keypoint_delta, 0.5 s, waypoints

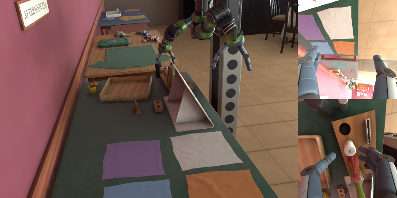R 76 606 1835, 4 100 1, 100 -4 0, 55, tips 0 -37 145, 12 36 147, -12 35 146. L 319 400 1121, -14 89 -44, 99 9 -12, 126, tips 0 75 145, 12 -74 147, -12 -74 147. Base. Camera 743, -3 42 90, 100 7 0

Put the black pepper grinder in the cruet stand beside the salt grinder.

R460491544501497547479503450t500499500i500500500m500500500 L500500500500500500500500499 B500500500
